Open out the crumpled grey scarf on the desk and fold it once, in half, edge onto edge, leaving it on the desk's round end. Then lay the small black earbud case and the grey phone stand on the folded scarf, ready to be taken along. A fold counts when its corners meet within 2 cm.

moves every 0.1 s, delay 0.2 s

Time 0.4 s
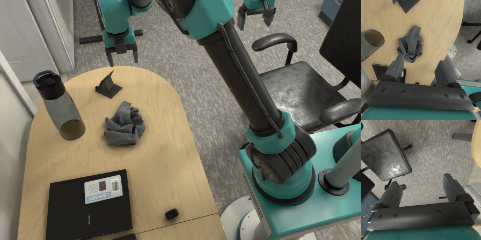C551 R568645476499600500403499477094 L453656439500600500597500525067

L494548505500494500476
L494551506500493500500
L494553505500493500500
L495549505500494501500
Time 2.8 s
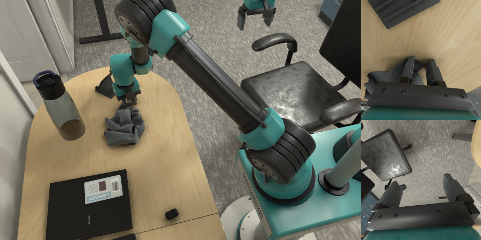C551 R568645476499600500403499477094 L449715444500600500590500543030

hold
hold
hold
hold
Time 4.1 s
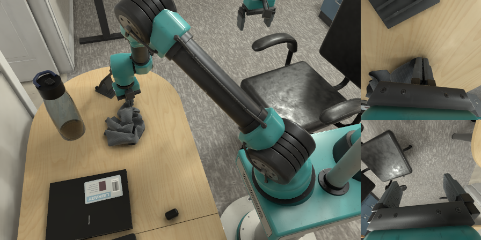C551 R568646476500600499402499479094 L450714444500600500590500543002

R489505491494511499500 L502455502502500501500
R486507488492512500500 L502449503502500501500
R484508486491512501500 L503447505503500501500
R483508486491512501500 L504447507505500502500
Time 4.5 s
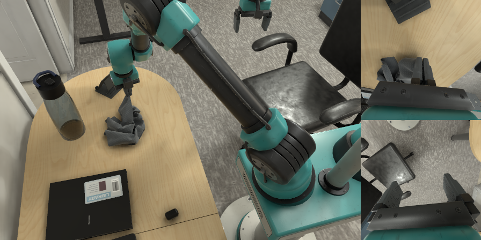C551 R564648472500600491400499494094 L450697445499600502590500543002

R481509485491512501500 L504447507505500503500
R481509484491511501500 L505447507505500502500
R481509484491510502500 L505448507506500502500
R480508484492511502500 L504447507506500503500
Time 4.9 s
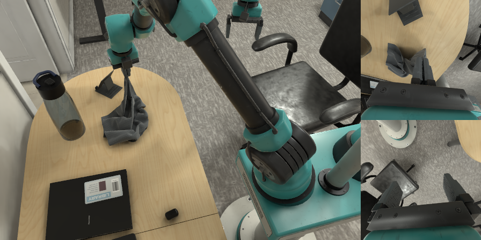C551 R556651466496597477401498513094 L452673448495599509590500543002

R481508484491511502500 L504447507505500503500
R481509485491511502500 L504449507505500502500
R479509485491512503500 L505451508506501502500
R478509483490513504500 L504454508506501503500
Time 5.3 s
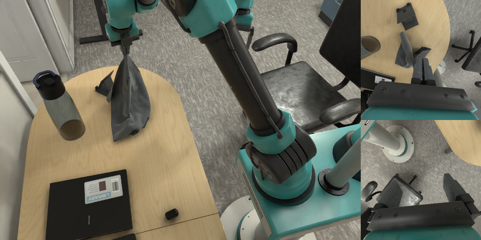C551 R547655458488593466404499529094 L454650451491598518590500543002

R477510483490513506500 L505457508506500503500
R476510482490513507500 L505460508506500502500
R475510482490514507500 L505462507505501502500
R474510482491514507500 L504463508505502503500
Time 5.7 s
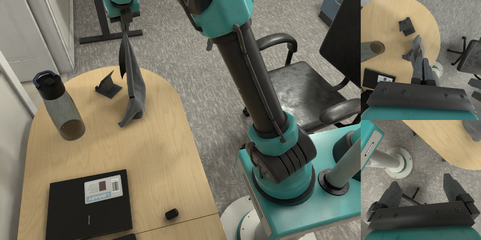C551 R537660451475586456412498547094 L456630454487596527591500542002

R474510482491514508500 L504463508506501503500
R475510483490514508500 L505464508506501502500
R476510483490514508500 L505466506506501502500
R476511482490514509500 L503472506506502502500
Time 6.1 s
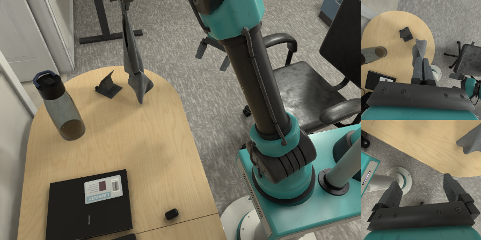C551 R526664443456576452424497565094 L458613458484592535591500541002

R477511481491513510500 L502482502505502502500
R478514481491512511500 L501493499505503502500
R480515480492511513500 L499505495505504502500
R482516480492510514500 L497515492504505501500
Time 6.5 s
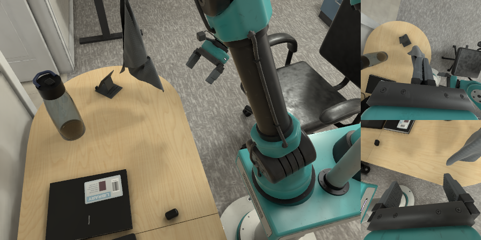C551 R516669435437562453439499579094 L459603459483589543592500538002

R483516480492510514500 L497519491504505501500
R483516480492510515494 L498520491504505501500
R483515480493510515500 L497520490504506502500
R483515482493510514477 L496519489504506502500
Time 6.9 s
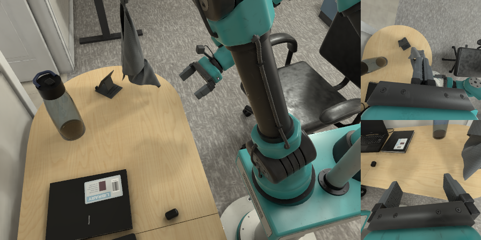C551 R507676426420542458453498588094 L458609456484585550595499531002

R484514485493509513500 L496517485504508501500
R484513487494508513474 L495515480504510500500
R484511491496507512500 L493511475505512500500
R484510494497506510486 L492508471506514501500
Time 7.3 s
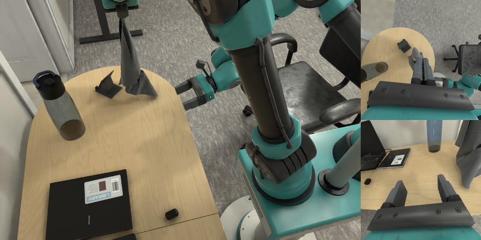C551 R500682418408521467466500594067 L456617450488582557598500521002

R485507496497505509500 L492506469506516501500
R485506496498504508500 L492505468506518500500
R486506496498503506500 L492503469505519500500
R487505497499502504500 L493502472504519500500
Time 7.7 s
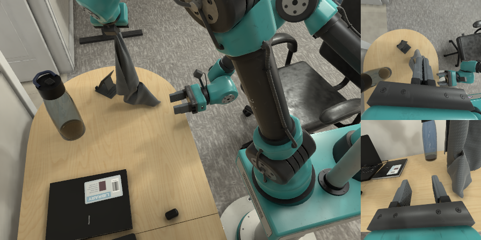C551 R493686416403506475475500597048 L453621437500576565600500500002

R489503498499501502500 L495501476503519499500
R490502498 L496501479502519499500
R491501498500500501500 L496500480502519499500
R491502498 L496500480501519499500
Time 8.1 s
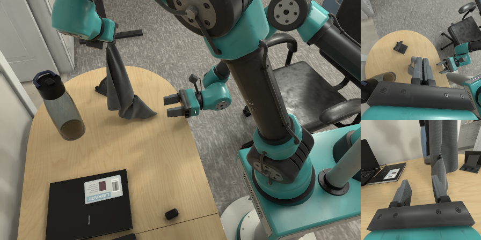C551 R487688415403501477477500597048 L450621425519572567596500472002

R492501498 L497500481501517499500
R494501498 L497501484501514499500
R495501498 L498500488501511500500
R497501499 L499501493500507500500
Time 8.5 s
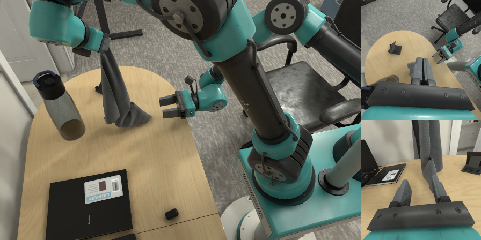C551 R483688414403500477477500597048 L448621417537570561585500448002

R499500500 L499500497500504500500
hold
hold
hold
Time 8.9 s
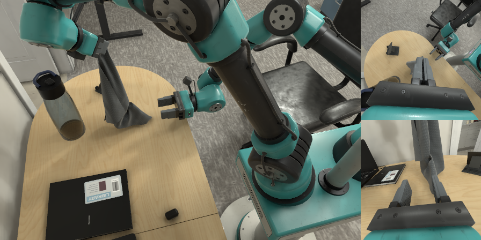C551 R482689413403500477477500597048 L447622414543569558580500440002

hold
hold
hold
hold
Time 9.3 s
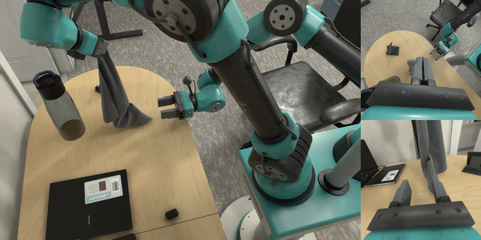C551 R482689413403500477477500597048 L447622414543569558580500440002

hold
hold
hold
hold
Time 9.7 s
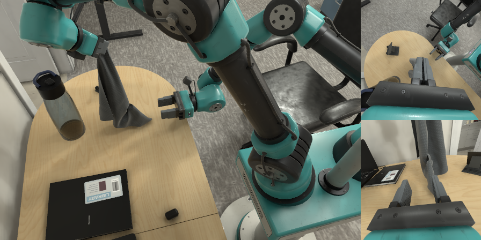C551 R482689413403500477477500597048 L447622414543569558580500440002

hold
hold
hold
hold
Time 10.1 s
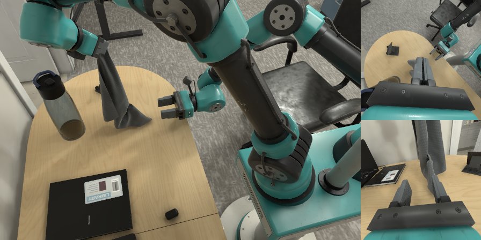C551 R482689413403500477477500597048 L447622414543569558580500440002

hold
hold
hold
hold
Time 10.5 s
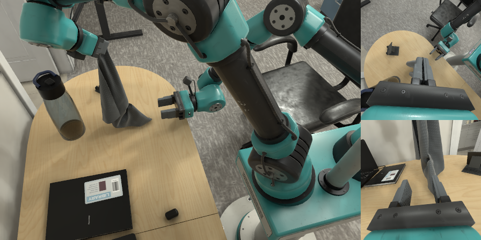C551 R482689413403500477477500597048 L447622414543569558580500440002

hold
hold
hold
hold
